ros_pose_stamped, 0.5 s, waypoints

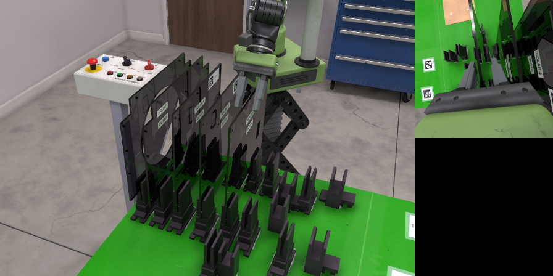R 377 531 337, 42 41 -81, 71 -71 0, 34. Camera 790 1294 832, -31 -76 -57, -93 38 0
pose: {position: {x: 0.3769, y: 0.5312, z: 0.3371}, orientation: {x: -0.878, y: -0.366, z: -0.285, w: 0.117}}
gripper: {position: 0.0337}

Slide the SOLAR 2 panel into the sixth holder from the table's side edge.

pose: {position: {x: 0.3778, y: 0.5315, z: 0.3367}, orientation: {x: -0.880, y: -0.365, z: -0.281, w: 0.119}}
gripper: {position: 0.0000}
